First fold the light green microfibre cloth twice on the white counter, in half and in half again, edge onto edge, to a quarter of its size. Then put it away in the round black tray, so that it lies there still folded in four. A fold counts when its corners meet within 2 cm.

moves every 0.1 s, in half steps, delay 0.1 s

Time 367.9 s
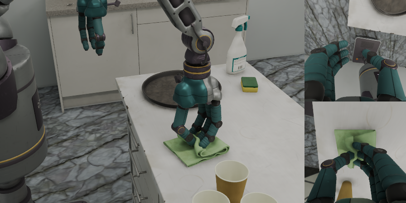C528 R530678522500600500588500548006t500483731i537503733m500517735r463504733e464501504 L434642652500600500539500408052t500542732i537461735m500462734r463461735e370463652

hold
R501488501
R505478506
R516460512
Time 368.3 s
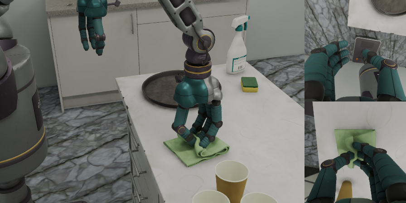C528 R530677523500600500588500548006t500483731i537503733m500517735r463504733e463501504 L434642652500600500539500408052t500542732i537461735m500462734r463461735e370463652

R523448517
R531442523
R535448528500504500500
R535460528500506500500
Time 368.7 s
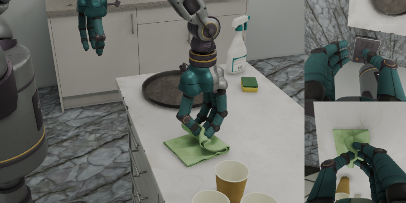C528 R536667527500600500588500547006t500483731i537503733m500517735r463504733e461498505 L434642652500600500539500408052t500542732i537461735m500462734r463461735e370463652

R526474523500506500500
R497502505500504500500
R468528485
R451544472
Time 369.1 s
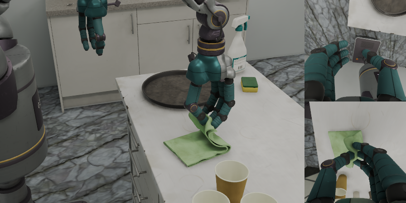C528 R539665530499600500590501544006t500483731i537503733m500517735r463504733e462499507 L435642653500600500539500408052t500542732i537461735m500462734r463461735e370463652

R451544472
R452542476
R455540476
R464528481
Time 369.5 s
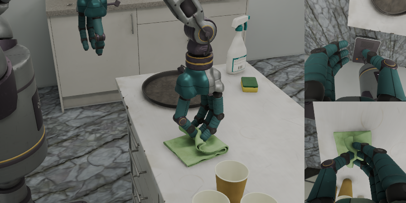C528 R529675525500600500590500544006t500483731i537503733m500517735r463504733e462499505 L434642652500600500539500408052t500542732i537461735m500462734r463461735e369463652

R477514486
R489502494
R493498498
hold
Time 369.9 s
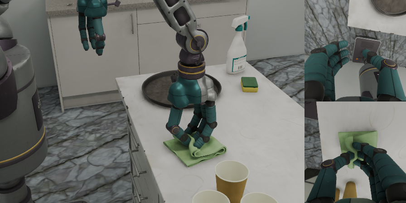C528 R525678522500600500590500544006t500483731i537503733m500517735r463504733e462499504 L434642652500600500539500408052t500542732i537461735m500462734r463461735e370463652

hold
hold
hold
Rm500493498
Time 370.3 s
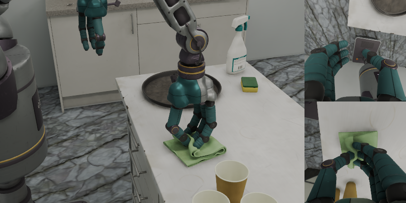C528 R525678522500600500590500544006t500483731i537503733m500517735r463504733e462499504 L434642652500600500539500408052t500542732i537461735m500462734r463461735e370463652

Rt500500499i500508501m500500499r500508501
Rt500485501i500517501m500513500r500517501
Rt500476501i500534502m500522500r500525501
Rt500476501i500528501m500520500r500519500
R499498499t500486500i500519500r500520501
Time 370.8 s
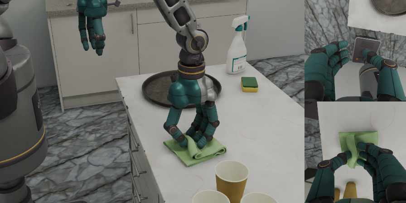C528 R525678522500600500590500544037t500467732i537526735m500532735r463523734e462499504 L434642652500600500539500408052t500542732i537461735m500462734r463461735e370463652

Ri500509500r500514501
Ri500504500
R497496500
hold
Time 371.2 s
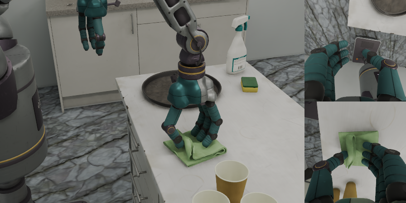C528 R525678522500600500590500544054t500458732i537540735m500540735r463540735e462499504 L434642653500600500539500408052t500542732i537461735m500462734r463461735e370463652

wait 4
R496496498
R489496494
R475496487
R456492478
R440484468
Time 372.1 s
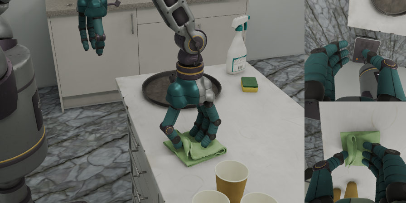C528 R522678520500600500590500544054t500458732i537540735m500540735r463540735e460497503 L435642653500600500539500408052t500542732i537461735m500462734r463461735e370463652

R436470464
R441456467
R467440481
R496432498
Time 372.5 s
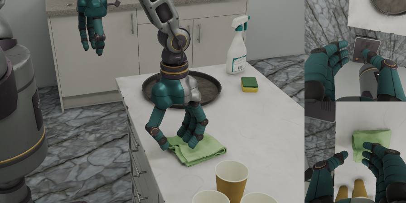C528 R510671514502600501590498544054t500458732i537540735m500540735r463540735e451487498 L434642652500600500539500408052t500542732i537461735m500462734r463461735e370463652

R534446518497500508500
R562472531495498512500
R576494540494496514500
R578500540494496511500
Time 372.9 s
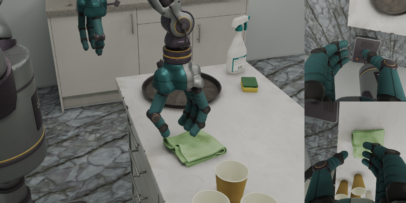C528 R517663518497600499589503545054t500458732i537540735m500540735r463540735e454490501 L434642652501600500539500408052t500542732i537461735m500462734r463461735e370463652

R577500541494498508500
R576498540495498507500
R571498538497496505500
R567500534496496504500
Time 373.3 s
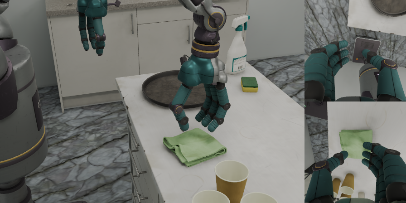C528 R531663525489599495588512546054t500458732i537540735m500540735r463540735e462499507 L435642652500600500539500408052t500542732i537461735m500462734r463461735e370463652

R551500527497498503500
R533500519
R514498506
hold
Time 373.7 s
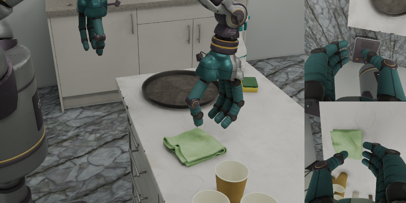C528 R543664531485599492587517547054t500458732i537540735m500540735r463540735e469510514 L435642653500600500539500408052t500542732i537461735m500462734r463461735e369463652

R499496499
hold
R500500500
R501512499500498500500
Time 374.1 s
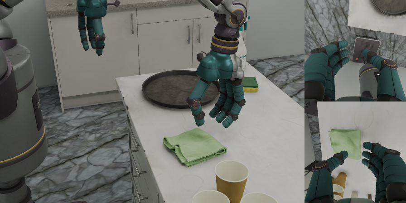C528 R543664531486599493587516547054t500458732i537540735m500540735r463540735e469509513 L434642653500600500539500408052t500542732i537461735m500462734r463461735e369463652

R501528499500496500500
R503548497500494500500
R504562499500494500500
R504566499
